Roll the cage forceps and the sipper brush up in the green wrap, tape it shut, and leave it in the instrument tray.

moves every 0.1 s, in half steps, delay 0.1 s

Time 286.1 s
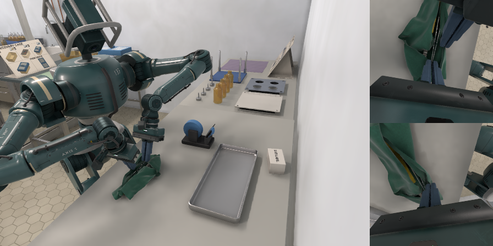C529 R448636419516592536409500540002e375593362 L458638429483591463409500541004e516565503

hold
hold
hold
hold
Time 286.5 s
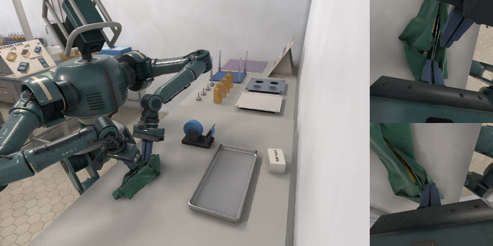C529 R448636419516592536409500540002e375593362 L458638429483591463409500541004e516565503

hold
hold
L500498503
L503494506
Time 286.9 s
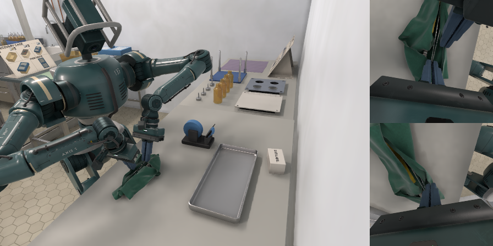C529 R448636419516592536409500540002e375593362 L458638429483591463409500541004e516565503

L504492507
L505492506
L504492504
L503490506
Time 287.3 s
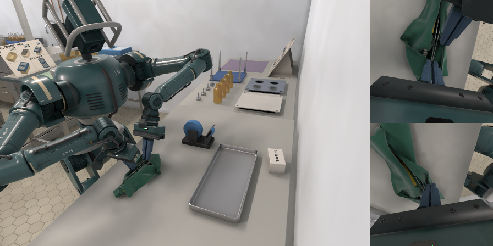C529 R448636419516592536409500540002e375593362 L459636430484592463409500541004e516565505

L502492509
L505494512499500501500
L506496513
L508496515
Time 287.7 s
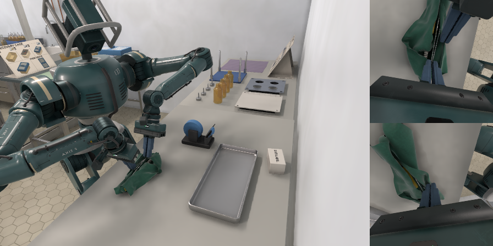C529 R448636419516592536409500540002e375593362 L460635433483591463409500541004e517564508

L506498516
L506498516
L506498513
L505496512
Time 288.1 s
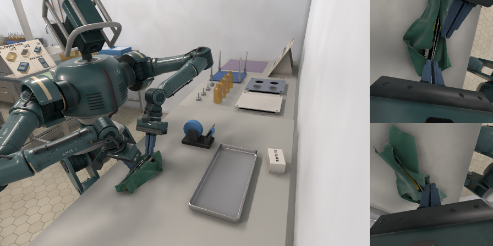C529 R448636419516592536409500540002e375593362 L461634436483591463409500541004e518564511

L504498507
hold
hold
hold
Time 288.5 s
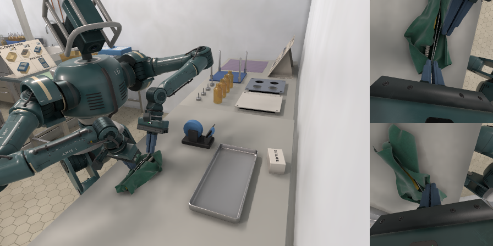C529 R448636419516592536409500540002e375593362 L461634437483591463409500541004e518564513

hold
hold
hold
hold
hold
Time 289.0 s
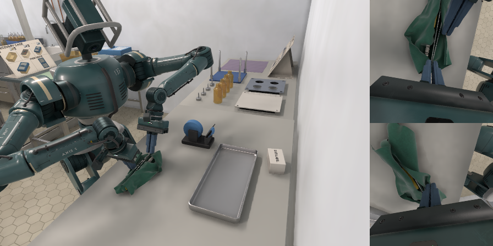C529 R448636419516592536409500540002e375593362 L461634437483591463409500541004e518564513

hold
hold
hold
hold
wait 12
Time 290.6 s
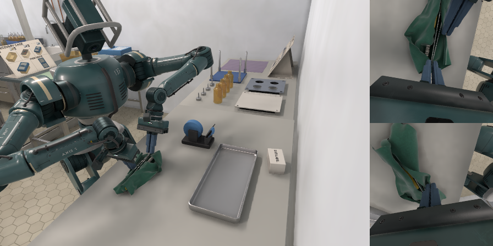C529 R448636419516592536409500540002e375593362 L461634437483591463409500541004e518564513

hold
hold
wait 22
L501500504
L505500509500500500500e498492507
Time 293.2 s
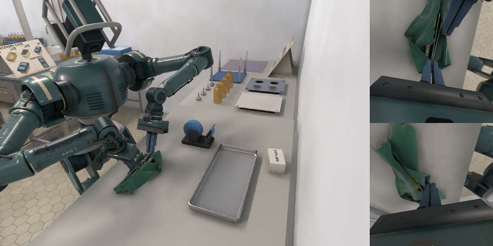C529 R448636419516592536409500540002e375593362 L461634437483591463409500541004e518564513

L506500513501500499500e499490511
L508498515
L508498517503500500500
L509498519504500499500
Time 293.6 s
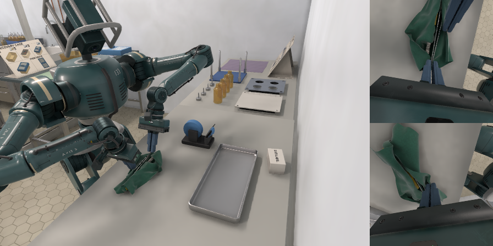C529 R448636419516592536409500540002e375594362 L463634440484592464409500541004e518563516

L509500519
L509500516503500497500
L510500517
L509500519504500499500
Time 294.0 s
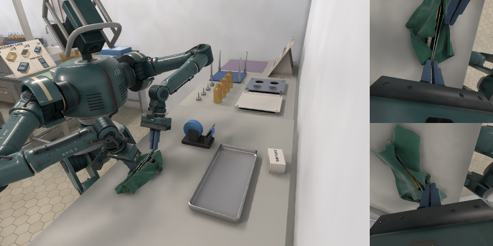C529 R448636419516592536409500540002e375594362 L465634443485593466409500541004e519562519

L508500517
L506500516
L508500515501500499500
L508500512503500497500
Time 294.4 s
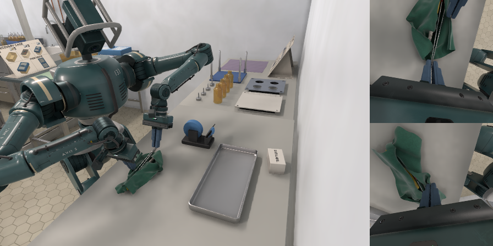C529 R448636419516592536409500540002e375594362 L466634447485593467409500541004e519562523

L504502507
hold
hold
L500500500
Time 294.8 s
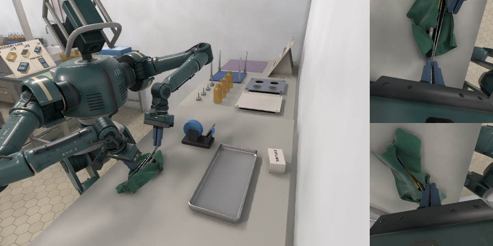C529 R448636419516592536409500540002e375594362 L467634448486594468409500541004e519562523

hold
hold
hold
hold
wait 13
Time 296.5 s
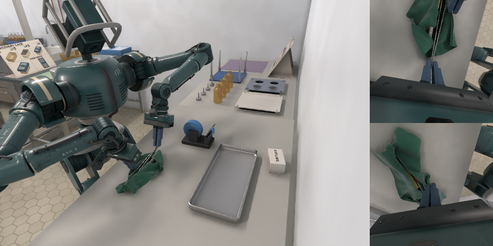C529 R448636419516592536409500540002e375594362 L467634448486594469409500541004e519562523

hold
hold
hold
hold
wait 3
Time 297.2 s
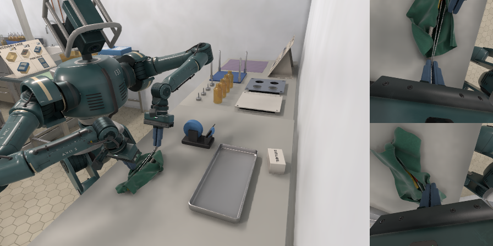C529 R448636419516592536409500540002e375594362 L467634448486594469409500541004e519562523

hold
hold
hold
hold
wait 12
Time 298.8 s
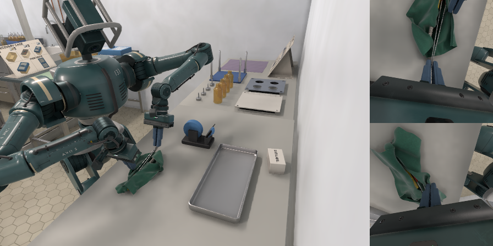C529 R448636419516592536409500540002e375594362 L467634448486594469409500541004e519562523

hold
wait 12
L504498510
L508496517
L510496523
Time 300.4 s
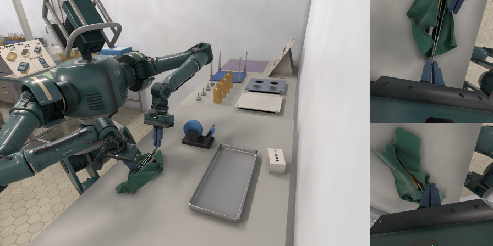C529 R448636419516592536408500540002e375594362 L468634450486594469409500541004e519562525

L512498522
L512496522
L512494522
L510494520
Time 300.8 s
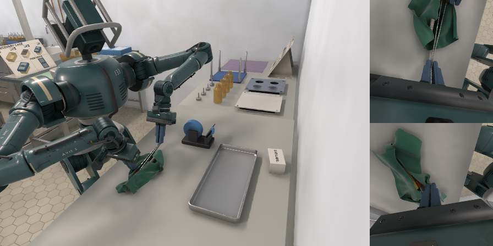C529 R448636419516592536409500540002e375594362 L470633454486594469409500541004e519563532

L510494520e496496531
L511490512497500503500e496496528
L510486502494500503500
L511484498493498504500
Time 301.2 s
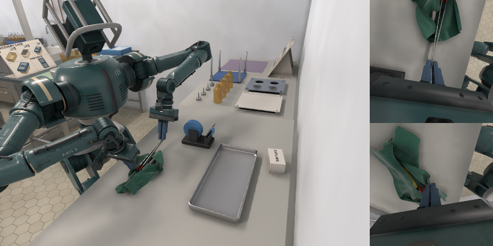C529 R448636419516592536409500540002e375593362 L472631457485593467409500541004e518562538

L510484499493500504500
L510482499493500504500
L509482498493500501500
L509482498493500501500
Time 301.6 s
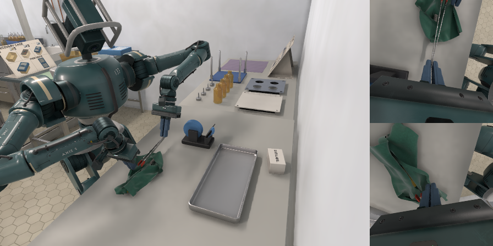C529 R448637419516592536409500540002e375593362 L474628457483591463409500541004e518563543

L510482496493500504500
L515486487
L521492476
L523496469
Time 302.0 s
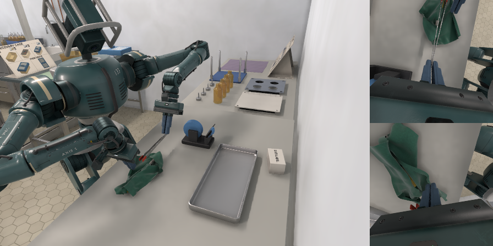C529 R448636419516592536409500540002e375593362 L477625455482590459409500541004e517563544

L526496469
L526496469
L524494467
L524494467
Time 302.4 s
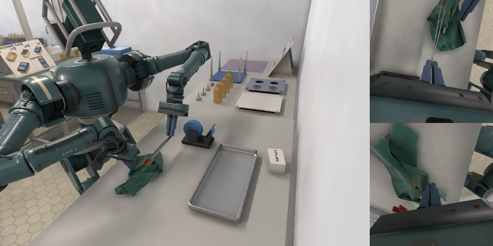C529 R448636419516592536409500540002e375593362 L482624448482590460409500541004e518563540

L526494466e501492475
L526496466
L526496466
L526500469
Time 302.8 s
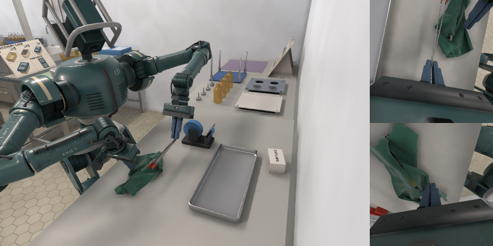C529 R448637419516592536409500540002e375594362 L487623441482590460409500541004e519562534

L527506470497500500500
L525510472
L525510472497500500500
L525510472
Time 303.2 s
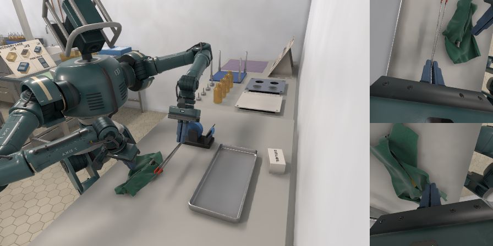C529 R448636419516592536409500540002e375593362 L493624434482589459409500541004e519564530

L528508472
L528510472499500501500
L528510469
L527510470496500501500
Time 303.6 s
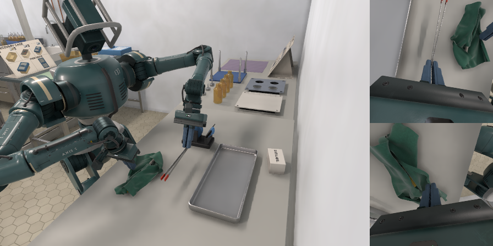C529 R448636419516592536409500540002e375594362 L498626429481589458409500541004e520567525

L525510472
L521516476
L515520481
L513524485e499506484
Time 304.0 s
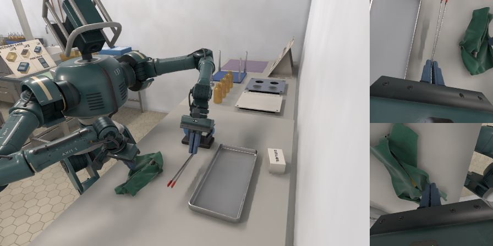C529 R448636419516592536409500540002e375594362 L503630423481588457409500541004e520569521

L512526486
L513526485
L512526486
L508520490
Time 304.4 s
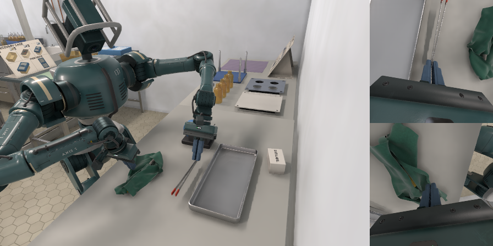C529 R448636419516592536409500540002e375594362 L506635420481588457409500541004e520572518

L503516497
L501512499
L501512501
L500512500
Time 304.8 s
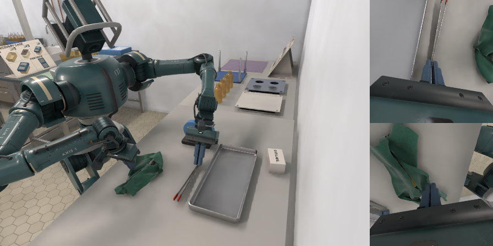C529 R448636419516592536409500540002e375594362 L506638419481588457409500541004e520573517

L500512500
hold
hold
hold
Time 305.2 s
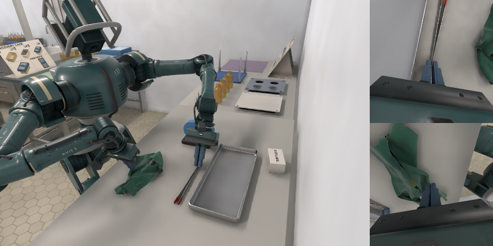C529 R448636419516592536409500540002e375593362 L507639419481588456409500541004e520574517

hold
hold
hold
hold
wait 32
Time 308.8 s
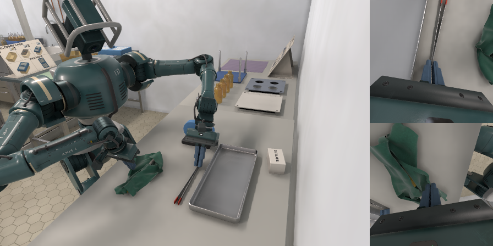C529 R448636419516592536409500540002e375594362 L507639419481588456409500541004e520574517

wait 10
R500500500500500500515 L499508501503500500514
R500500500500500500506 L500506503503500500503
R500500500500500500505 L500506503501500501507
R499500501
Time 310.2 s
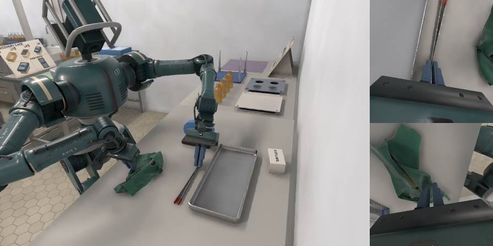C529 R448636419516592536409500540006e375594362 L507639419481588457409500541004e520574517

hold
hold
R500500500500500500506 L499498499501500499506
hold
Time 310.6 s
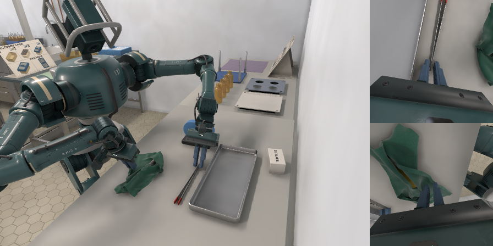C529 R448636420516592536409500540015e375593362 L506639419480588457409499541016e520574517

R497496500 L500496500
R496486496 L500488506
R495476491 L501478510
R495472488 L502474509
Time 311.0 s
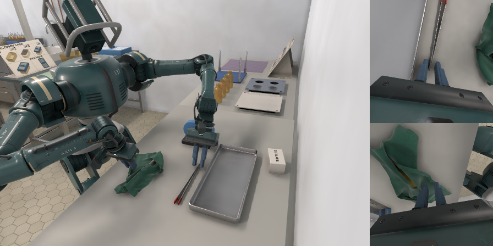C529 R447634419516592536409500540016e374592362 L506637420481588458409500541017e520573518

R495470488500500500505 L502474509
R493470490 L501472507
R495474488501500499500 L498474507
R495486477504500499500 L487482504501500499500
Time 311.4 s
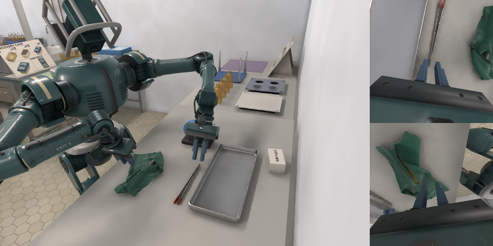C529 R446628417516592536409500540021e372590362 L507632422481588457409500541017e520570520

R493496466506500497503 L474488502506500497503
R492500459507500496500 L466492501510500496500
R491498457507500496503 L466490501510500496496
R492500459507500499500 L466490501507500496500
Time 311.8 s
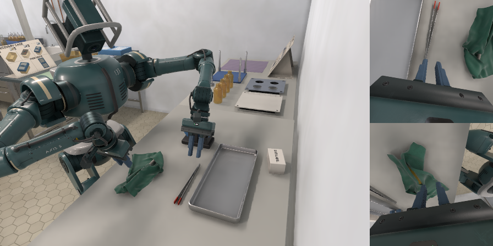C529 R444627409518590540409500540027e364590362 L501629422483591462409500541016e519567517

R492500459507500499503 L467492503507500496500
R492498459507500496500 L466492501507500496500e491476478
R494498457507500496503 L466492498509500498500
R494500457507500496500 L465490500509500498500
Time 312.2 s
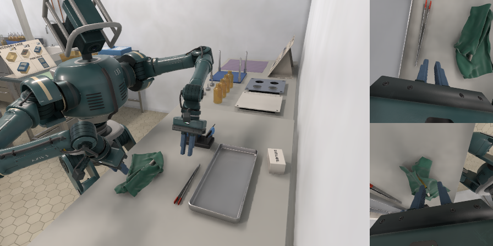C529 R443627401520587544409500540033e359590362 L495628422485593466409500540016e518562513

R494502457507500496504 L467490503509500498503
R491500457506500497500 L467490503507500496500
R491498457506500497503e481492503 L467492503507500496495
R492498459507500496500e486492502 L469496501507500496500
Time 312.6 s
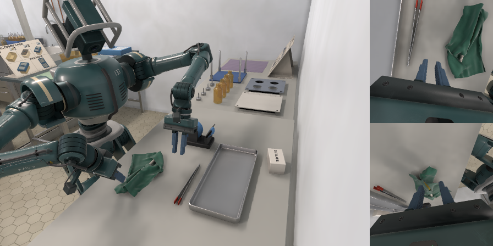C529 R441627392521585549408500540040e355589363 L488626423487595472409500540019e516558509

R493500463506500497503 L473500500510500496500
R495506467 L473502500510500496500
R497512473501500499503 L472498499507500496500
R498516474 L472500501507500496500
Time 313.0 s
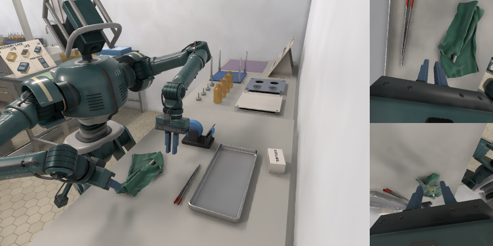C529 R440627385523583552408500540046e353589363 L482625423490597478408500540014e513556504

R498516474500500500504 L472502501509500498500
R498516474 L473504500509500498500
R498514480 L472502501510500496500
R498508489 L470502500509500495500
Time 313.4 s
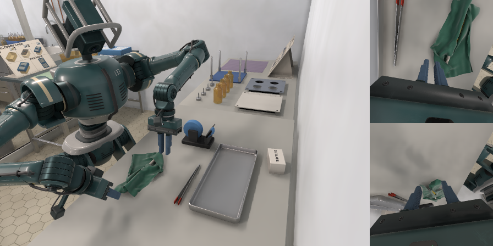C529 R440631379523582552408500540050e353590364 L475626423493599485408500540014e511554498

L470500500507500496500
R500500500 L470502503509500498500
L472500501509500498500
L472500501507500496500
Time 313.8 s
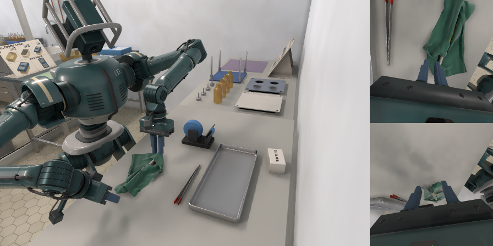C529 R439631379523582552408500540050e353590364 L469626423495599491408500540014e507553493

L472500501509500495500
L472502501510500496500
L473502500509500498500
L473502500507500496500e479490473
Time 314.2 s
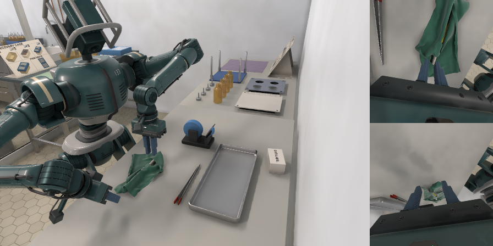C529 R439631379523582552408500540050e353590364 L464626424498600496408500540014e503551487

L475502499507500496500e478490476
Le487494485
hold
hold
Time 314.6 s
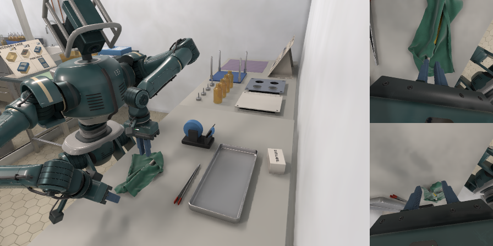C529 R439631379523582552408500540050e353590364 L460627423500600500408500540014e500550484

L500500500
L499502499500502500503
L497508497
L497514494500502500495
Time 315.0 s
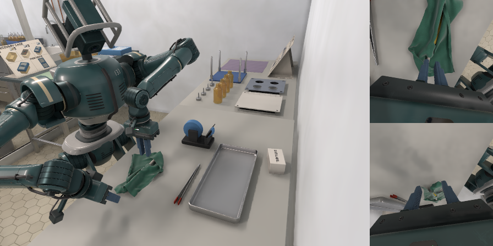C529 R439631379523582552408500540050e353590364 L460627423500600500409500541017e500550483

L498520491500504500500
L499524490500504500492
L498528489500506500500
L498526489
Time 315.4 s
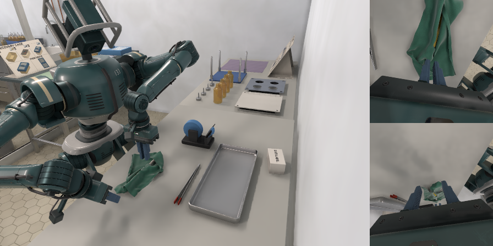C529 R439631379523582552408500540050e353590364 L460631422500600500410500543009e500553481

L496520490500504500500
L499514493
L499512496
L499510499500500500503
